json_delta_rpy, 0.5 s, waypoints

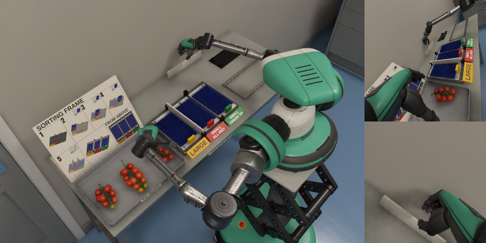R 773 -129 951, 25 1 -97, 97 3 25, 25, tips 15 27 124, 21 67 125, 4 66 125, -12 68 122, -27 70 110. L 382 419 1065, 12 -12 -98, -69 70 -17, 96, tips 15 12 123, 21 -106 124, 4 -106 125, -13 -107 122, -28 -104 102. Base. Camera -304 866 2189, 47 -41 -78, -70 -71 -5

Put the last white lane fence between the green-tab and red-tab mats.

{"right": {"position": {"x": 3.5, "y": -1.0, "z": -52.0}, "rotation": {"roll": 0.2, "pitch": -0.7, "yaw": -1.0}, "thumb": {"thumb_x": 0.0, "thumb_y": -0.5, "thumb_z": 0.3}, "index": {"index_x": -0.2, "index_y": -0.4, "index_z": 0.2}, "middle": {"middle_x": 0.2, "middle_y": 0.0, "middle_z": -0.5}, "ring": {"ring_x": 0.0, "ring_y": 0.1, "ring_z": 0.0}, "little": {"little_x": 0.1, "little_y": -0.1, "little_z": 0.0}}, "left": {"position": {"x": -0.1, "y": -0.1, "z": 0.1}}, "base": {"forward": -0.1, "left": 0.0, "turn_left": 0.0}}
